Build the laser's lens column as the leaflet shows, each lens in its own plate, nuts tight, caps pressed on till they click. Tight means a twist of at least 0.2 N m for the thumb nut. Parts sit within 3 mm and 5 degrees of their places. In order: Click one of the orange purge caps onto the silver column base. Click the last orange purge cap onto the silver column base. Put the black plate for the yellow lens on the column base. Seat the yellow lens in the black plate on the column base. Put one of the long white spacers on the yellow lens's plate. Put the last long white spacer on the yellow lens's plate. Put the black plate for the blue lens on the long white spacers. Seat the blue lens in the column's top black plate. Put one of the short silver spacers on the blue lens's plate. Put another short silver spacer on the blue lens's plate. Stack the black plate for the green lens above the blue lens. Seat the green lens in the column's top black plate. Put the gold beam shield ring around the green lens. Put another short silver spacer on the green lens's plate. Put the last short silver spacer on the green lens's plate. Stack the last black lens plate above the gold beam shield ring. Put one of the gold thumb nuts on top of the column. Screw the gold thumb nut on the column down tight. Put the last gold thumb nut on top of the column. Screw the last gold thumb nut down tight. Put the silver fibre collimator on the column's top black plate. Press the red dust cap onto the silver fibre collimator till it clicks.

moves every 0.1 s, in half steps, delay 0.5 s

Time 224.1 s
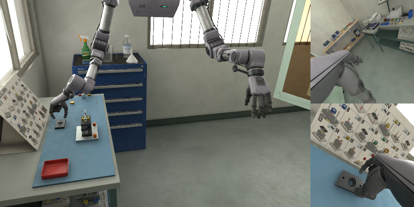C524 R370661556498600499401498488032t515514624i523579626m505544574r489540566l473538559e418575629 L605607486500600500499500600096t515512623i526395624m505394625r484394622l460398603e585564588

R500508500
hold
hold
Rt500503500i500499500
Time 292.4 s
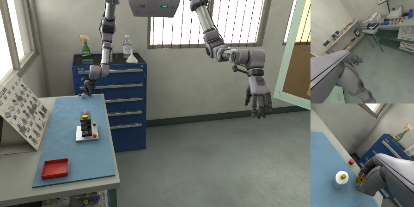C524 R384668664500600500443500582020t515528624i522563625m505562625r489540559l473538554e422552681 L605607486500600500499500600096t515512623i526395624m505394625r484394622l460398603e585564588

R501462494500478500500
R503458486500466500500
R507464477500462500500t501512496r500501500l500501499
R508472464500462500500t501514496i500494498m500493497
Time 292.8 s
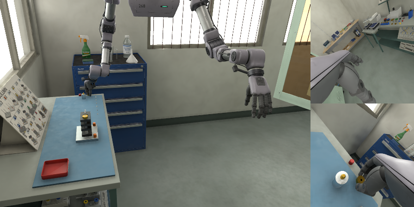C524 R384666664500600500442500582020t515528624i522563625m505562625r488542557l472539552e421551682 L605607486500600500499500600096t515512623i526395624m505394625r484394622l460398603e585564588

R510478456498460501500t501512497i500495498
R510482451498460501500t501511497
R511482450500462500500t501513496i500494498
R513482449500462500500t501511497i500495499m500494498
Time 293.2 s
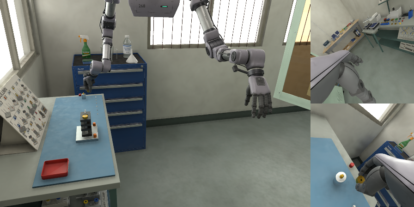C524 R385658660500600500424500565020t515529624i522563625m505562625r488542556l472540551e422545688 L605607486500600500499500600096t515512623i526395624m505394625r484394622l460398603e585564588

R511482450498462501500
R511484450498462501500t501512497
R511482450500462500500t501511497
R511482450500462500500
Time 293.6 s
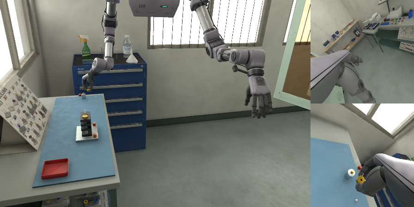C524 R387654650500600500409500542019t515529624i522563625m505562625r488543556l472541550e424544689 L605607486500600500499500600096t515512623i526395624m505394625r484394622l460398603e585564588

R511482450499462498500
R511482450499460498500
R511482450498462501500
R511482450498462501500
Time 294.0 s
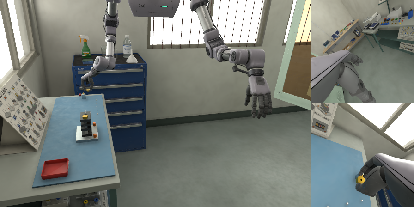C524 R389651640500600500402500518020t515529624i522564625m505563625r488543556l472541550e426544690 L605607486500600500499500600096t515512623i526395624m505394625r484394622l460398603e585564588

R512482448499462498500
R511482450499462498500
R511484450500462500500
R511484450500462500500t501512497m500493497
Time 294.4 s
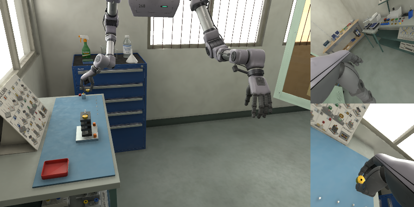C524 R392647630500600500401500490020t515529624i522564625m505563625r488543556l472541550e426543691 L605607486500600500499500600096t515512623i526395624m505394625r484394622l460398603e585564588

R510484449499460498500t500511497
R510484449497462499500
R511484450498462501500t501512497
R512484448500462500500t501511497
